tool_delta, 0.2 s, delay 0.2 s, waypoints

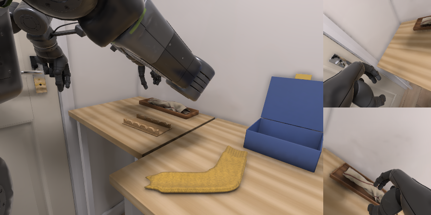R -42 138 773, 15 98 15, 68 -21 70, 43, tips 15 17 124, 24 76 125, 6 76 125, -10 40 66, -21 39 60. L -326 122 593, 0 100 0, 26 0 -96, 36, tips 15 -22 124, 24 -72 125, 6 -72 125, -10 -41 66, -21 -39 60. Base. Camera 273, 1 30 95, 100 -3 0

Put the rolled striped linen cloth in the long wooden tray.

done
